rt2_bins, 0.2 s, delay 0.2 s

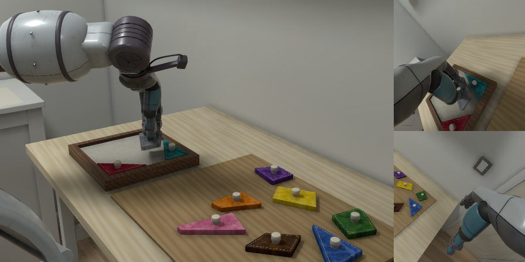R 594 -428 289, 0 0 -100, 99 -17 0, 119, tips 21 -13 152, 30 130 154, 6 130 155. L 805 249 92, 0 -1 -100, -77 -64 0, 5, tips 22 -44 153, 34 -68 154, 9 -73 154. Base. Camera 60 -452 476, 74 57 -36, 60 -80 -1

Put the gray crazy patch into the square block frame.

0 128 128 128 128 128 128 0 128 128 128 128 128 128 128 128 128 128 127 128 128 128 128 251 128 128 128 128 128 128 128 128 129 128 128 128
